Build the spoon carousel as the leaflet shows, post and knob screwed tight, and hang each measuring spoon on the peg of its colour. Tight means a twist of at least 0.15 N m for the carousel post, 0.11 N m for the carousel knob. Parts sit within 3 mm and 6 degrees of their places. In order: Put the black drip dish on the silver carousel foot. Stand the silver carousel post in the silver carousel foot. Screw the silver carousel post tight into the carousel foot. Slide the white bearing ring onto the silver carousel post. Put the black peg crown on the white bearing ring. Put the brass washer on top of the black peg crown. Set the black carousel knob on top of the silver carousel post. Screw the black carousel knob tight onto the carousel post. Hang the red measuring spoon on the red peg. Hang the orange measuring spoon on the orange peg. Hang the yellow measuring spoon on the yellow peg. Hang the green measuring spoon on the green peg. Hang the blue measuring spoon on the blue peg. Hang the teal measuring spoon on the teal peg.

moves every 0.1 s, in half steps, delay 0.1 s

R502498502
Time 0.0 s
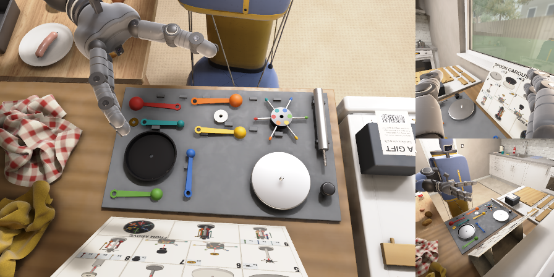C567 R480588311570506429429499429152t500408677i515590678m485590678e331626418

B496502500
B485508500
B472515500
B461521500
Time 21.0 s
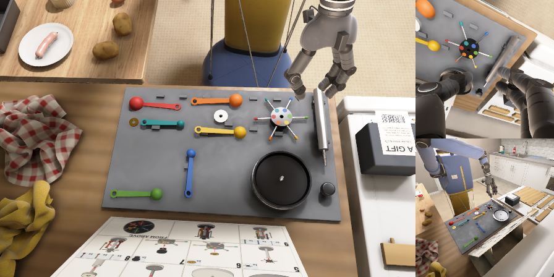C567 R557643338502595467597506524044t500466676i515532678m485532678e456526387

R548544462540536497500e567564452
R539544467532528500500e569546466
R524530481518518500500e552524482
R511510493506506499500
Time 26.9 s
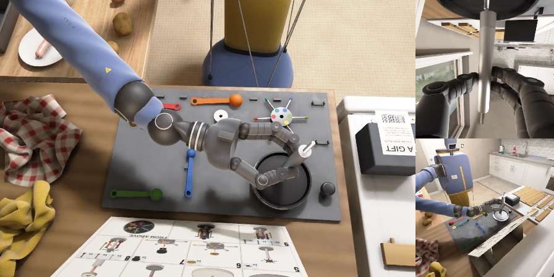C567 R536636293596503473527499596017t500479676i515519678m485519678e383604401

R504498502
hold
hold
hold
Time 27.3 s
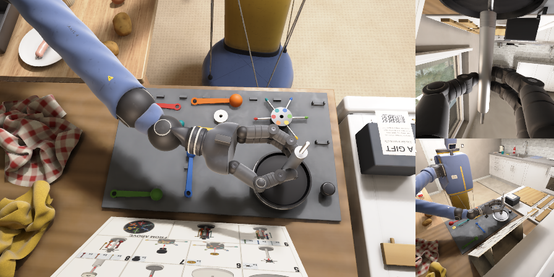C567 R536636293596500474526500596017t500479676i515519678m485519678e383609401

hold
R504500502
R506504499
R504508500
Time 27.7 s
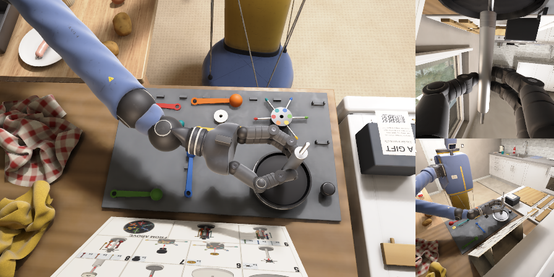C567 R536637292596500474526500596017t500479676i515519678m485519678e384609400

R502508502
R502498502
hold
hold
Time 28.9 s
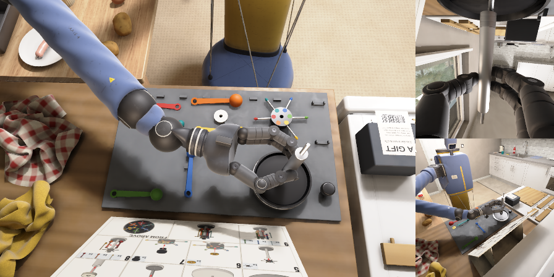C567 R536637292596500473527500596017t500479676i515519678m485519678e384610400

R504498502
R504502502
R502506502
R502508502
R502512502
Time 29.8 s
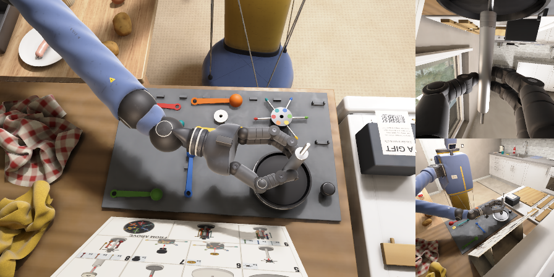C567 R536637292596499474526500596017t500479676i515519678m485519678e384610400

hold
hold
R502492502
R502486502
R502486502
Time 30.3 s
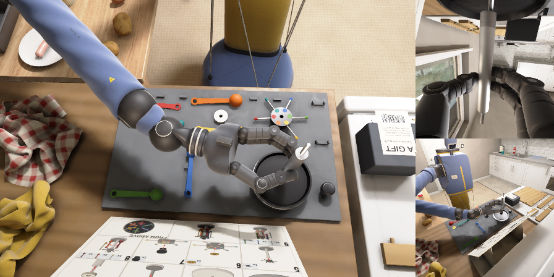C567 R536637292596500473527500596017t500479676i515519678m485519678e384610400

hold
hold
Ri500481493
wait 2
R502496504
hold
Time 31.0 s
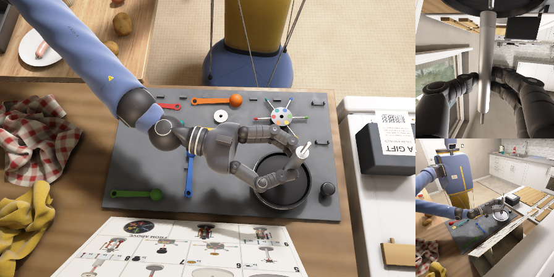C567 R536636292596500474526500596017t500479676i515519678m485519678e384609400

hold
R504496502
hold
hold
R502500502
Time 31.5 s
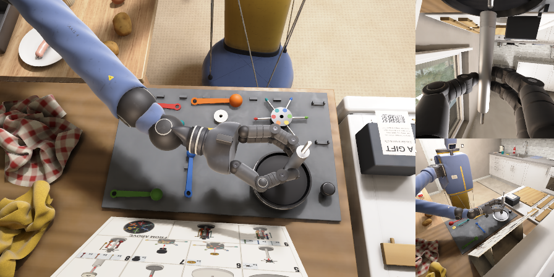C567 R536635292596500474526500596017t500479676i515519678m485519678e384609400

R502504502
R502508502
R502508502
R502508502
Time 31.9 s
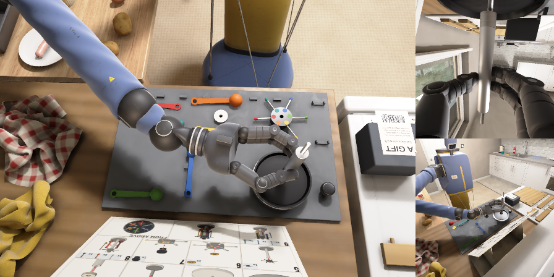C567 R536637293596500474526500596017t500479676i515519678m485519678e384610400

R502510502
R502510500
R502508500
R502508502
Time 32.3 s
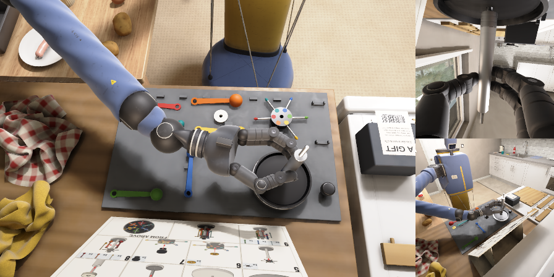C567 R536640292596500474526499596017t500479676i515519678m485519678e384612400

R502508502
R502496500
hold
hold
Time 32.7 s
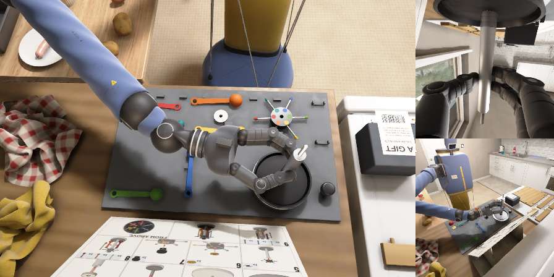C567 R536640293596500474526500596017t500480675i515519678m485520678e384612400

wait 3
R502496500502500500500t500514494i500487495m500487495
R502496500504500500500t500503499i500497499m500497499
Rt500499500i500501500m500501500
Rt500498500i500502500m500502500
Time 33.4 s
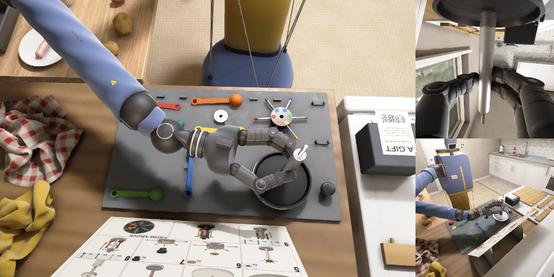C567 R536640293597500474526498596018t500479676i515520678m485520678e384612400

Rt500497500i500503500m500503500
R502494500498500504500t500494500i500506500m500505500
R496482504494504519500t500486500i500515499m500514499e489458507
R491470511490510537500t500485501i500515500m500514500e482418516
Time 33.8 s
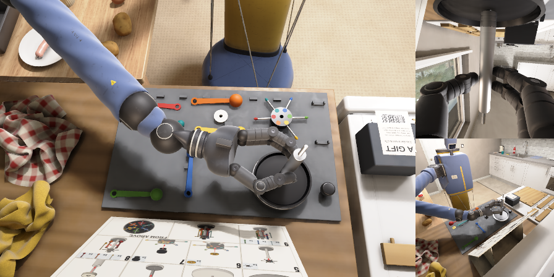C567 R536640292596501474526499596026t500476676i515524679m485524678e384612400

R489466511490510551500e489404513
R493470507491506559500i500505500m500505500e502412504
R498478504491502561500e519426490
R500480500491500563500e537426476
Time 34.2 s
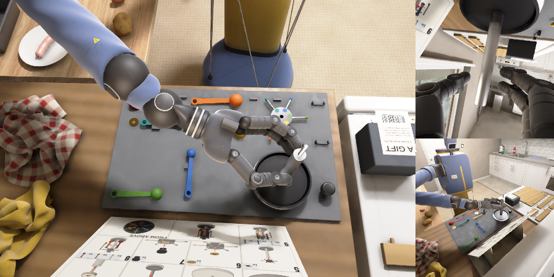C567 R534635294589530467530516594054t500461677i515538678m485537678e382593403

R502478498491496563500e556412465
R506478499491490561500
R510478499493486561500
R512478499495484563500
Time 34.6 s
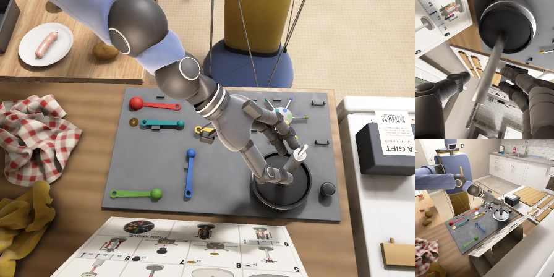C567 R533632293569563465515534593055t500461677i515539678m485538678e392575397

R512480497497480563500
R512482497499474559500
R512482497502470556500e646388477
R512484497504466554500e657398482
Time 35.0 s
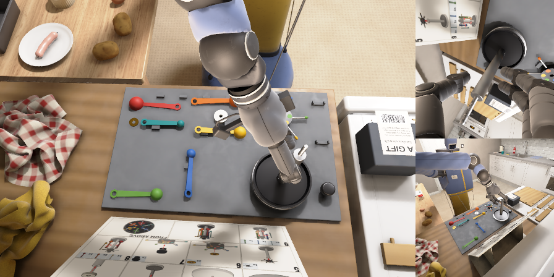C567 R534630293541587472484537591055t500461677i515539678m485538678e417547390

R516484498508462549500e661416486
R516486498511458545500e664434489
R516486500514454537500e658450492
R516486500518450530500
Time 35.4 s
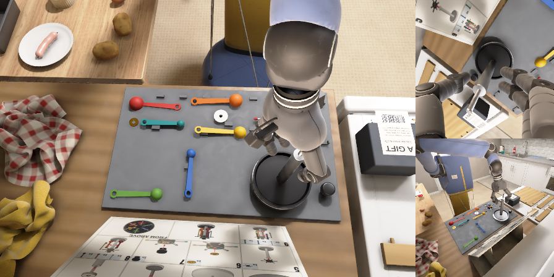C567 R535627292511599486443517580055t500461677i515539678m485538678e457525387

R512484501516456520500
R512482503513466511500
R508486503509480505500
hold
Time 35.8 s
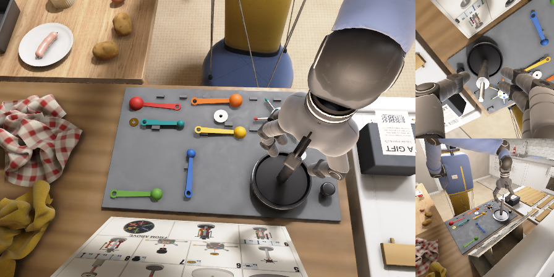C567 R537624292501600499421502562055t500461677i515539678m485538678e474522388

hold
hold
Rt500503500i500496500m500497500
R504498504500502500500t500505500i500495500m500495500
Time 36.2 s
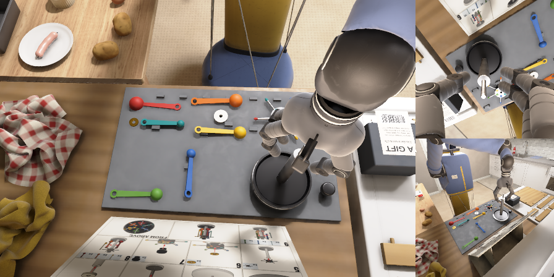C567 R537624292500600500419500559055t500461677i515539678m485538678e477521388

Rt500505500i500495500m500495500
Rt500505500i500495500m500495500
Rt500505500i500495500m500495500
Rt500505500i500495500m500495500
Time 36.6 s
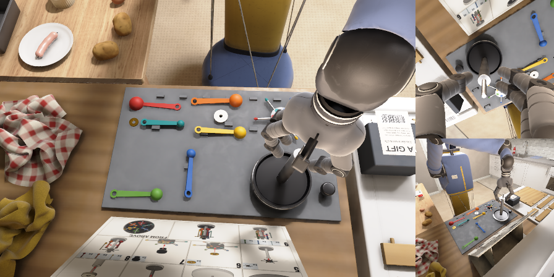C567 R537624293500600500420500560043t500467677i515533678m485533678e477521388

Rt500505500i500495500m500495500
Rt500505500i500495500m500495500
Rt500505500i500495500m500495500
Rt500505500i500495500m500495500
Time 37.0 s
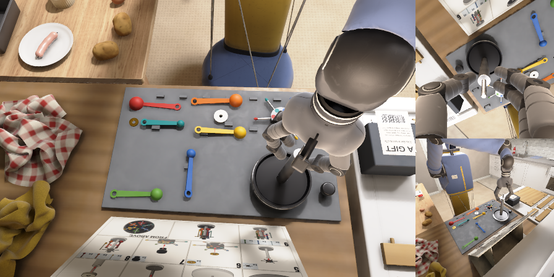C567 R537624293500600500420500560031t500473677i515527678m485527678e477521388

Rt500505500i500495500m500495500
Rt500505500i500495500m500495500
Rt500499500i500495500m500495500
Rt500499500i500495500m500495500
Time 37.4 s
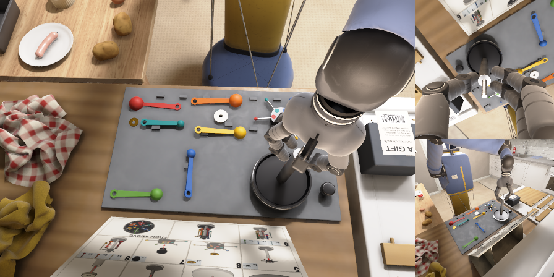C567 R537624292500600500420500560021t500477677i515521678m485521678e477521388

Ri500495500m500495500
Ri500495500m500495500
Ri500495500m500495500
Ri500494500m500495500
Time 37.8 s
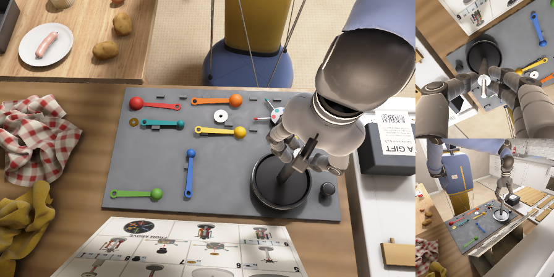C567 R537624293500600500420500560017t500476677i515515678m485515678e477521388

Ri500494500m500495500
R504498502500508500500t500505499i500498499m500498499
R504498502500542500500t500509497i500496497m500496498
R504500502500578500500t500512495i500494496m500494496
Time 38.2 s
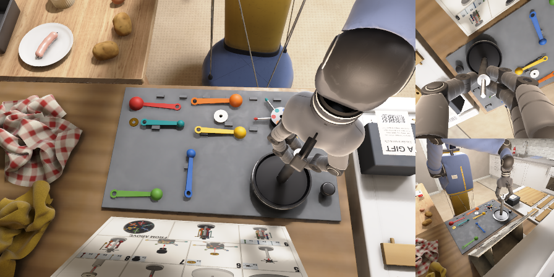C567 R537624293500600500424500565014t500476677i515513679m485513679e476521388

R502500502500594500500t500509496m500494497
R502498504500596502500t500509497i500493497m500493497
R502498504500598502500
R504498502500598500500
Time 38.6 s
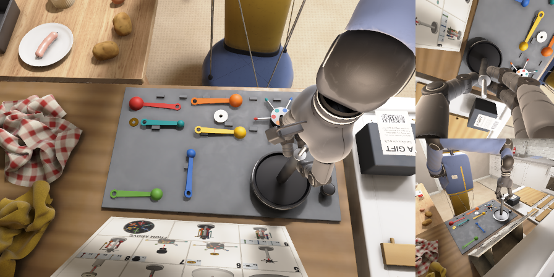C567 R538624293500600500486500599012t500478676i515513678m485513677e472528383

R502498504500596500500m500494498e498528482
R502498504500596502500
R504498502500594502500e506524485
R504498502500594500500e507514491
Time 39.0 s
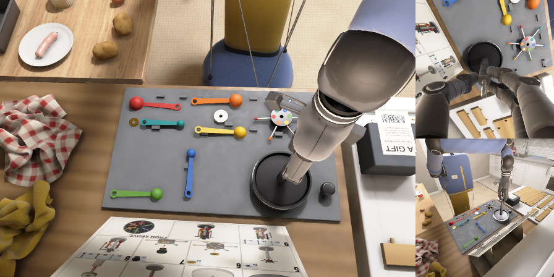C567 R538624292500600500557500582012t500478676i515513678m485513678e470534380

R502498502500592500500e507508495
R502498502500592500500e510506497
R504498502500592500500e510506497
R502498502500592500500e507506495
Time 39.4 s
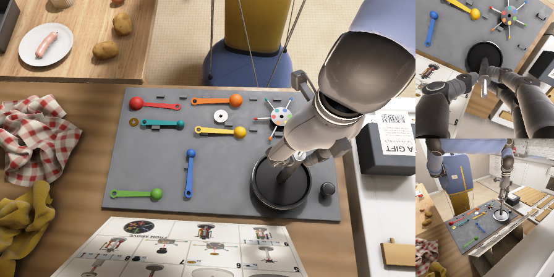C567 R538624292500600500597500525012t500478676i515513678m485513678e470535379

R502498502500594500500e507506495
R502498502500592500500e507506495
R502498502500592500500e507506495
R502498502500592500500e507506495
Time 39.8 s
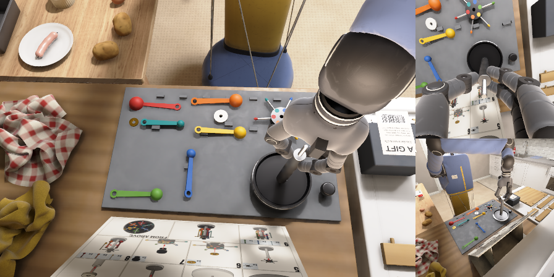C567 R538624292500600500589500455012t500478676i515513678m485513678e470535379

R502498502500592500500e506508495
R502498502500592500500e506506495
R502498502500592500500e506506497
R502498502500592500500e506506497
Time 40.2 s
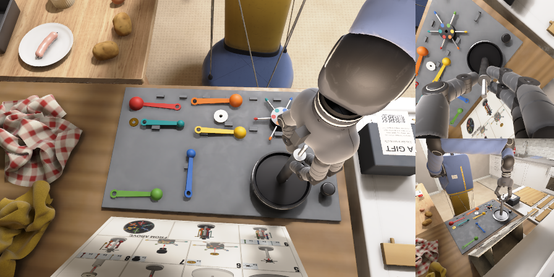C567 R538624292500600500538500408012t500478676i515513678m485513678e471535379

R502498502500594500500e506506495
R502498502500594500500e504506496
R500498502500580500500e504506496
R502498502500544500500
